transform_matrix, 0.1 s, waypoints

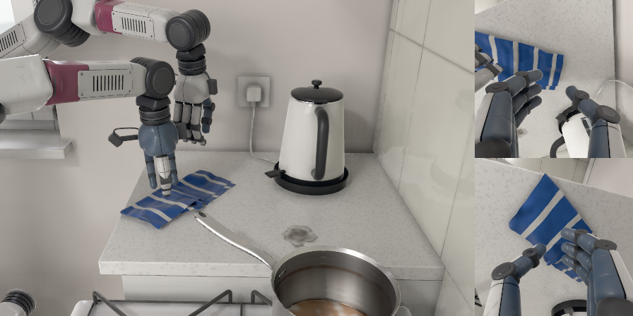R 671 35 969, 5 5 -100, -28 96 4, 22, tips 0 -21 145, 23 19 147, 0 19 146, -23 19 146. L 734 159 1041, 6 11 -99, 42 90 12, 35, tips 0 27 145, 23 -25 147, 0 -26 146, -23 -25 147. Camera 843 -807 1416, -2 91 -41, 100 2 0
right matrix: -0.958 -0.283 0.048 0.671 -0.280 0.959 0.052 0.035 -0.061 0.036 -0.997 0.969; gripper: 0.022; thumb: 0.000 -0.021 0.145; index: 0.023 0.019 0.147; middle: 0.000 0.019 0.146; ring: -0.023 0.019 0.146
left matrix: -0.905 0.421 0.056 0.734 0.425 0.899 0.107 0.159 -0.005 0.121 -0.993 1.041; gripper: 0.035; thumb: 0.000 0.027 0.145; index: 0.023 -0.025 0.147; middle: 0.000 -0.026 0.146; ring: -0.023 -0.025 0.147

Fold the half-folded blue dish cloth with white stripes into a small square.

right matrix: -0.998 -0.055 0.017 0.668 -0.055 0.998 0.009 0.041 -0.017 0.008 -1.000 0.963; thumb: 0.000 -0.021 0.144; ring: -0.023 0.020 0.147
left matrix: -0.904 0.423 0.056 0.734 0.427 0.898 0.106 0.159 -0.006 0.119 -0.993 1.040; middle: 0.000 -0.026 0.147; ring: -0.023 -0.025 0.146
